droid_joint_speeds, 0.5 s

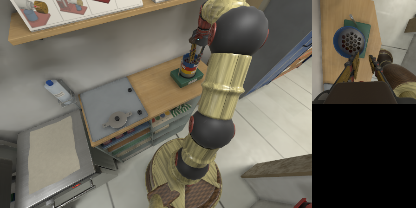R joints 37 16 14 81 -1 69 39, 520 -374 234, 0 -1 -100, -97 -25 1, 33. Torso joints 178. Base. Camera 38 154 776, 47 -24 -85, -46 -89 0

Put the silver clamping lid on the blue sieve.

[-0.30, -0.40, 0.14, 0.47, 0.02, -0.24, -0.21, 0.62, 0.000, 0.000, 0.000, 0.000]
